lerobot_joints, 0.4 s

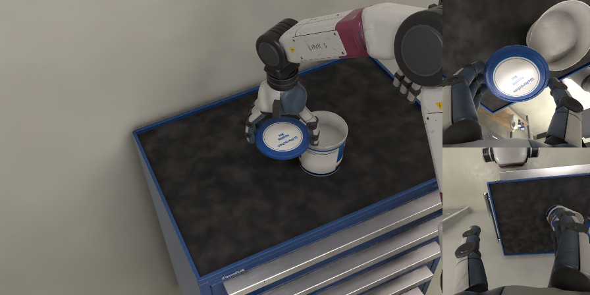R joints 155 -3 46 85 -19 -73 -41, 459 26 245, 0 0 -100, 0 100 0, 126, tips 0 -75 145, 23 74 147, 0 74 147, -23 74 147. L joints 149 -6 -19 92 18 -58 28, 548 317 142, 0 0 -100, -64 -77 0, 114, tips 0 67 145, 23 -61 147, 0 -65 147, -23 -61 147. Torso joints 230. Camera -146 671 982, 64 -20 -75, -39 -92 -9
{"right_j1.pos": 154.9, "right_j2.pos": -3.0, "right_j3.pos": 45.9, "right_j4.pos": 85.2, "right_j5.pos": -18.9, "right_j6.pos": -73.2, "right_j7.pos": -41.3, "right_grip.pos": 100, "right_thumb_x.pos": 0.0, "right_thumb_y.pos": -75.3, "right_thumb_z.pos": 145.1, "right_index_x.pos": 23.0, "right_index_y.pos": 73.6, "right_index_z.pos": 146.7, "right_middle_x.pos": 0.0, "right_middle_y.pos": 73.6, "right_middle_z.pos": 146.7, "right_ring_x.pos": -23.0, "right_ring_y.pos": 73.6, "right_ring_z.pos": 146.7, "left_j1.pos": 149.2, "left_j2.pos": -5.5, "left_j3.pos": -18.6, "left_j4.pos": 91.9, "left_j5.pos": 17.6, "left_j6.pos": -57.6, "left_j7.pos": 27.6, "left_grip.pos": 90, "left_thumb_x.pos": 0.0, "left_thumb_y.pos": 66.6, "left_thumb_z.pos": 145.3, "left_index_x.pos": 23.0, "left_index_y.pos": -61.1, "left_index_z.pos": 147.0, "left_middle_x.pos": 0.0, "left_middle_y.pos": -64.6, "left_middle_z.pos": 146.8, "left_ring_x.pos": -23.0, "left_ring_y.pos": -60.8, "left_ring_z.pos": 147.4, "t1.pos": 230.0}

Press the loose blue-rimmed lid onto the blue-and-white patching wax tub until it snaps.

{"right_j1.pos": 154.9, "right_j2.pos": -3.0, "right_j3.pos": 45.9, "right_j4.pos": 85.2, "right_j5.pos": -18.9, "right_j6.pos": -73.1, "right_j7.pos": -41.3, "right_grip.pos": 100, "right_thumb_x.pos": 0.0, "right_thumb_y.pos": -75.3, "right_thumb_z.pos": 145.1, "right_index_x.pos": 23.0, "right_index_y.pos": 73.6, "right_index_z.pos": 146.8, "right_middle_x.pos": 0.0, "right_middle_y.pos": 73.6, "right_middle_z.pos": 146.8, "right_ring_x.pos": -23.0, "right_ring_y.pos": 73.6, "right_ring_z.pos": 146.8, "left_j1.pos": 149.5, "left_j2.pos": -7.1, "left_j3.pos": -17.4, "left_j4.pos": 92.4, "left_j5.pos": 18.4, "left_j6.pos": -57.5, "left_j7.pos": 29.1, "left_grip.pos": 78, "left_thumb_x.pos": 0.0, "left_thumb_y.pos": 60.8, "left_thumb_z.pos": 146.6, "left_index_x.pos": 23.0, "left_index_y.pos": -57.5, "left_index_z.pos": 147.6, "left_middle_x.pos": 0.0, "left_middle_y.pos": -59.2, "left_middle_z.pos": 147.9, "left_ring_x.pos": -23.0, "left_ring_y.pos": -59.1, "left_ring_z.pos": 147.7, "t1.pos": 230.0}
